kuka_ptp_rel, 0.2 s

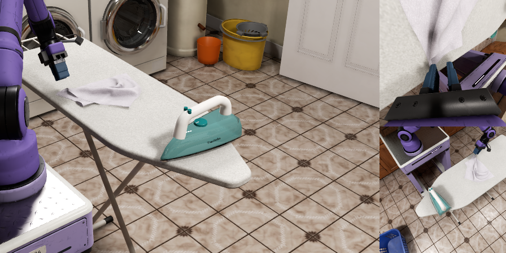R joints -55 52 -4 90 -19 68 67, 649 358 947, -1 -58 -81, -6 -81 58, 20. Camera -275 -1259 1881, 59 62 -52, 74 -67 4

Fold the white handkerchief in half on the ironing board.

PTP_REL {A1 2.39, A2 -3.55, A3 -0.56, A4 3.12, A5 2.56, A6 -3.15, A7 2.08}
